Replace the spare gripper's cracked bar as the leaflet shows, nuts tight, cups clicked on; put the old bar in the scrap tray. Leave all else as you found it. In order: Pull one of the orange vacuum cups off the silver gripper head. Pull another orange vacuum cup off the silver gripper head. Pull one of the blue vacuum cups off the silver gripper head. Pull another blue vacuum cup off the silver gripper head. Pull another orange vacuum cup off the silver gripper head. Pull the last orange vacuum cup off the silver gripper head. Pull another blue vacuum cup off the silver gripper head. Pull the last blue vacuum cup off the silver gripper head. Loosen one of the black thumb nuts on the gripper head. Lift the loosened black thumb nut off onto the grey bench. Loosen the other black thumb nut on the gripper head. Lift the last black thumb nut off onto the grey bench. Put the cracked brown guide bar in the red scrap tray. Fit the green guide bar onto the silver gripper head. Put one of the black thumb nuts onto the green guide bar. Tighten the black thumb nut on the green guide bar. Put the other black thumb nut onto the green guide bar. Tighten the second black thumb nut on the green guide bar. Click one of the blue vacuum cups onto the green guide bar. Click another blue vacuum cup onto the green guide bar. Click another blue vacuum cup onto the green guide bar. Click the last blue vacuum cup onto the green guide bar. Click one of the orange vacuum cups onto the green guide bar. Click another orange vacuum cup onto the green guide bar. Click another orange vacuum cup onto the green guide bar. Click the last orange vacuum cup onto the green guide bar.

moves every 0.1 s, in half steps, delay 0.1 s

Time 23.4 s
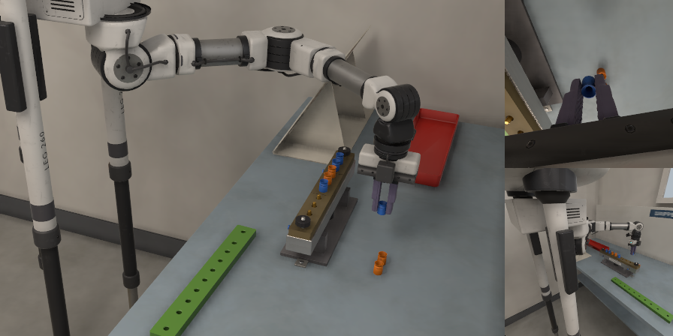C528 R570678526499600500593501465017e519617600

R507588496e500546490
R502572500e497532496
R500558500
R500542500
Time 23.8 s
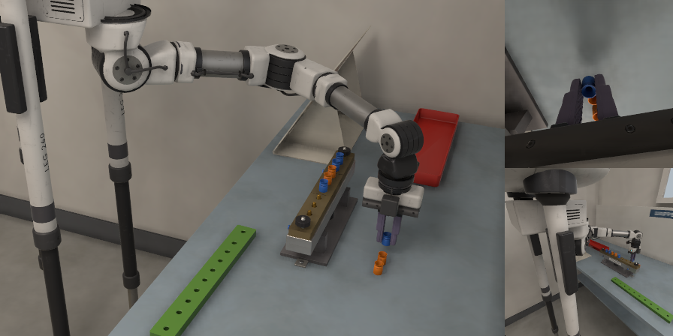C528 R573695525500600500593500464017e520626597

R500524500
hold
hold
R500502500500500500516
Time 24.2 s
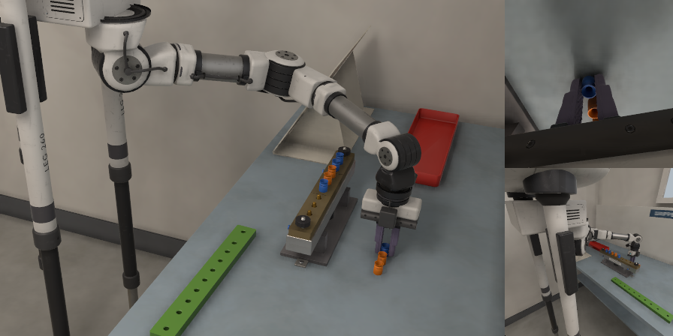C528 R573700525500600500593500464017e519629596

hold
hold
hold
hold
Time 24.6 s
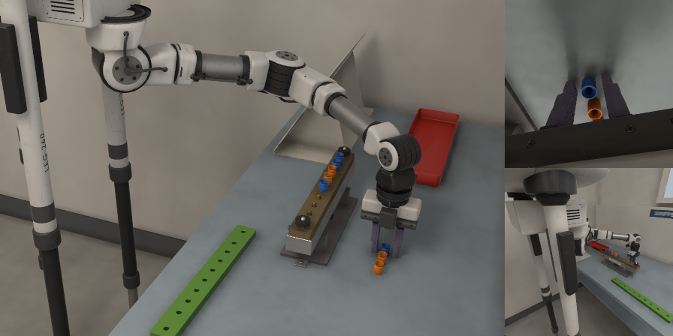C528 R573701525500600500593500464033e519629596

hold
R500486500
R500462500
R500434502
R498414502
R489402506
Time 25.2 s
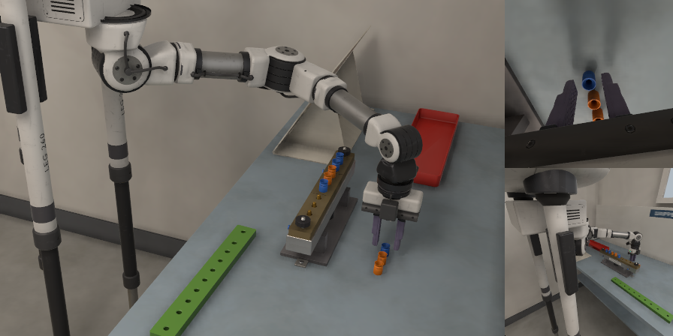C528 R573694525500600500593500464033e520626597

R478398513
R462406524
R444420536
R428444547e467482570
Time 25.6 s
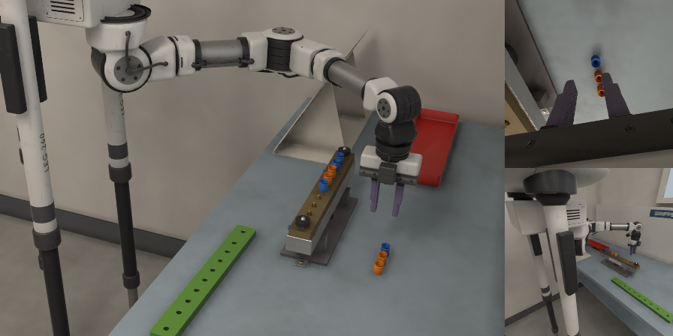C528 R569675528500600500593500464033e518616602

R417468553e460492575
R411488557e453502581
R411500557e450502577
R424510548
